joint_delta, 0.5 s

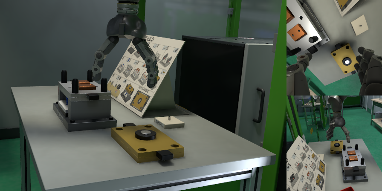R joints 33 39 -2 92 -13 58 -8, 550 -334 169, 0 1 -100, 73 -68 -1, 142, tips 0 -83 176, 30 82 178, 0 82 178, -30 82 178. Torso joints 809. Camera 40 -1190 340, 55 81 -22, 83 -55 5

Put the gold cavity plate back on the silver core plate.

R626632563346435521139501t500500500i500500500m500500500r500500500
